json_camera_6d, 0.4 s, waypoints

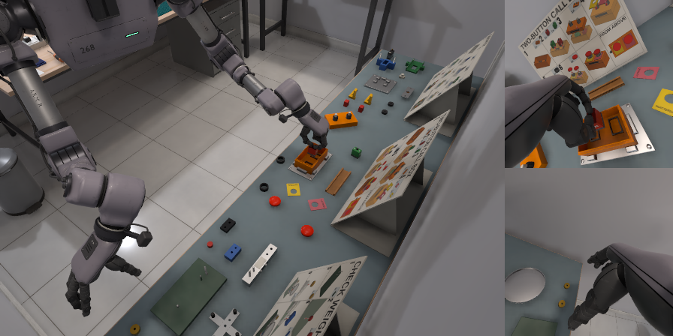R -296 253 705, 8 75 66, -76 47 -45, 96, tips 15 -12 123, 26 105 124, 5 106 125, -16 106 122, -40 102 103. L 219 -74 1199, 6 69 72, -90 -27 34, 0, tips 15 -36 108, 21 -53 110, 5 -44 63, -12 -43 56, -28 -39 51. Base. Camera 1720, -2 -68 -73
{"right": {"position": [-0.296, 0.253, 0.705], "rotation": [0.646, 0.463, -0.606, -0.759, 0.475, -0.446], "gripper": 0.096, "thumb": [0.015, -0.012, 0.123], "index": [0.026, 0.105, 0.124], "middle": [0.005, 0.106, 0.125], "ring": [-0.016, 0.106, 0.122], "little": [-0.040, 0.102, 0.103]}, "left": {"position": [0.219, -0.074, 1.199], "rotation": [-0.426, 0.668, -0.610, -0.902, -0.268, 0.337], "gripper": 0.000, "thumb": [0.015, -0.036, 0.108], "index": [0.021, -0.053, 0.110], "middle": [0.005, -0.044, 0.063], "ring": [-0.012, -0.043, 0.056], "little": [-0.028, -0.039, 0.051]}, "base": [0.000, 0.000, 0.000]}

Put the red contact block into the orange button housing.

{"right": {"position": [-0.295, 0.253, 0.706], "rotation": [0.646, 0.463, -0.606, -0.759, 0.476, -0.445], "gripper": 0.096, "thumb": [0.015, -0.012, 0.123], "index": [0.026, 0.105, 0.124], "middle": [0.005, 0.106, 0.125], "ring": [-0.016, 0.106, 0.122], "little": [-0.040, 0.102, 0.103]}, "left": {"position": [0.208, -0.044, 1.213], "rotation": [-0.435, 0.662, -0.611, -0.898, -0.273, 0.345], "gripper": 0.000, "thumb": [0.018, -0.052, 0.099], "index": [0.020, -0.038, 0.099], "middle": [0.005, -0.044, 0.063], "ring": [-0.012, -0.043, 0.056], "little": [-0.027, -0.040, 0.051]}, "base": [0.000, 0.000, 0.000]}
